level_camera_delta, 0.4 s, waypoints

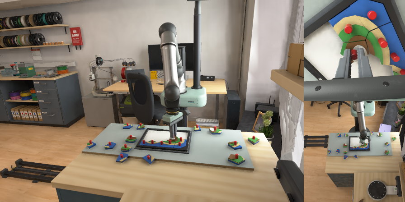R 81 489 906, 0 100 0, -67 0 -74, 10. Base. Camera 544, -2 31 95, 100 6 0

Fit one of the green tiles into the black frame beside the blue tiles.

R500502499500500500490 B500500500
